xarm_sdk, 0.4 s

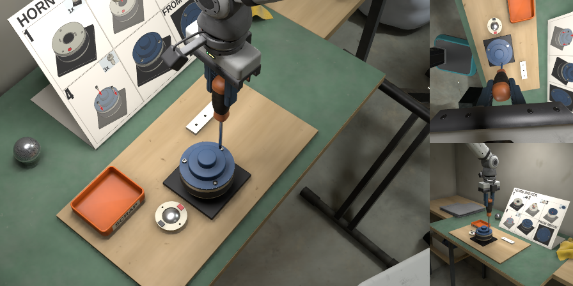R 514 220 251, 0 0 -100, 95 31 0, 29. Camera 0 494 1014, 48 -24 -84, -45 -89 1
arm.set_servo_cartesian([513.6, 219.6, 250.6, 180.0, 0.0, 108.1])
arm.set_gripper_position(221)

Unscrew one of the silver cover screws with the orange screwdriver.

arm.set_servo_cartesian([512.8, 219.5, 252.3, 180.1, 0.1, 108.1])
arm.set_gripper_position(3)
